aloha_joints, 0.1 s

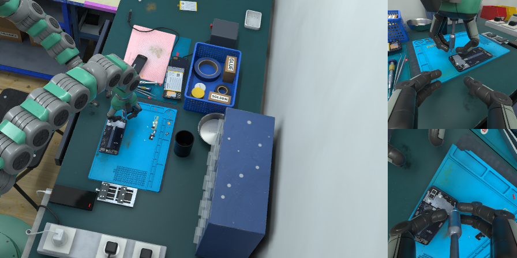R joints -20 22 -9 9 7 26 24, 672 186 40, -1 0 -100, 98 19 -1, 17, tips 0 -18 129, 12 16 131, -12 17 131. L joints 17 15 30 26 21 14 -43, 611 279 51, 47 -72 -52, -84 -54 0, 40, tips 0 29 145, 12 -28 146, -12 -28 147. Camera 455 -762 1531, 26 48 -84, 95 -29 13
[0.296, 0.260, 0.520, 0.460, 0.366, 0.252, -0.751, 0.32, 0.000, 0.029, 0.145, 0.012, -0.028, 0.146, -0.012, -0.028, 0.147, -0.357, 0.388, -0.151, 0.154, 0.128, 0.451, 0.419, 0.13, 0.000, -0.018, 0.129, 0.012, 0.016, 0.131, -0.012, 0.017, 0.131]

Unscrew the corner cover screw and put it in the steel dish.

[0.296, 0.260, 0.520, 0.460, 0.366, 0.253, -0.751, 0.32, 0.000, 0.029, 0.145, 0.012, -0.028, 0.146, -0.012, -0.028, 0.147, -0.400, 0.388, -0.123, 0.157, 0.107, 0.446, 0.735, 0.13, 0.000, -0.018, 0.130, 0.012, 0.016, 0.131, -0.012, 0.017, 0.130]
